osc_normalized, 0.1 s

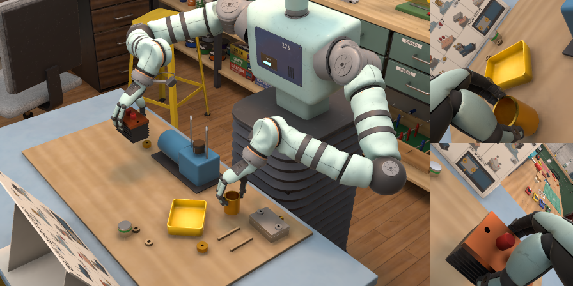R 521 -143 966, 0 0 -100, 100 -1 0, 52, tips 12 7 104, 17 71 105, 3 71 105. L 432 186 867, 0 0 -100, -98 19 0, 36, tips 13 -14 105, 18 -63 105, 4 -62 105. Base. Camera 1161 1010 1767, -53 -65 -55, -78 63 1

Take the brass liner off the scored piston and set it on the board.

[0.000, 0.000, 0.000, 0.000, 0.000, 0.000, 0.09, 0.000, 0.000, 0.000, 0.000, 0.000, 0.000, 0.000, 0.000, 0.000, -0.002, -0.001, -0.021, 0.000, 0.000, 0.000, 0.50, 0.000, -0.013, -0.003, 0.000, 0.009, -0.003, -0.001, 0.008, -0.001, 0.000, 0.000, 0.000]
